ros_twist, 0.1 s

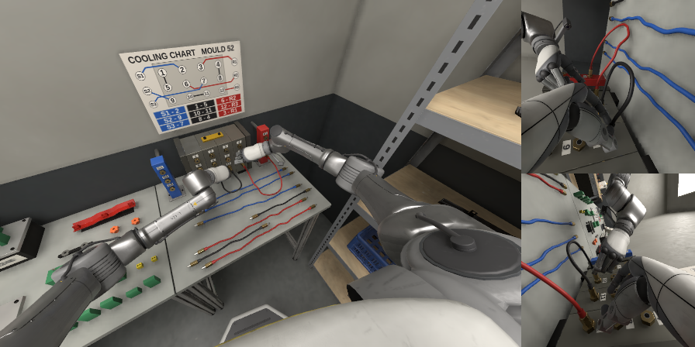R 764 -136 125, 56 40 -72, -28 91 30, 12, tips 16 31 122, 18 71 124, 6 46 80, -11 44 71. L 740 -17 82, 69 14 -71, -20 98 0, 0, tips 18 -40 122, 20 -60 123, 7 -48 68, -11 -47 60. Base. Camera 129 -27 713, 65 -22 -73, -32 -95 0

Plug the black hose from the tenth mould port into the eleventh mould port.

right_twist: {linear: {x: 0.000, y: 0.000, z: 0.000}, angular: {x: 0.00, y: 0.00, z: 0.00}}
right_gripper: {position: 0.011}
right_thumb: {thumb_x: 0.000, thumb_y: 0.000, thumb_z: 0.000}
right_index: {index_x: 0.000, index_y: 0.000, index_z: 0.000}
right_middle: {middle_x: 0.000, middle_y: 0.000, middle_z: 0.000}
right_ring: {ring_x: 0.000, ring_y: 0.000, ring_z: 0.000}
left_twist: {linear: {x: 0.011, y: -0.002, z: 0.001}, angular: {x: 0.00, y: 0.00, z: 0.00}}
left_gripper: {position: 0.000}
left_thumb: {thumb_x: 0.000, thumb_y: 0.000, thumb_z: 0.000}
left_index: {index_x: 0.000, index_y: 0.000, index_z: 0.000}
left_middle: {middle_x: 0.000, middle_y: 0.000, middle_z: 0.000}
left_ring: {ring_x: 0.000, ring_y: 0.000, ring_z: 0.000}
cmd_vel: {linear: {x: 0.000, y: 0.000}, angular: {z: 0.00}}
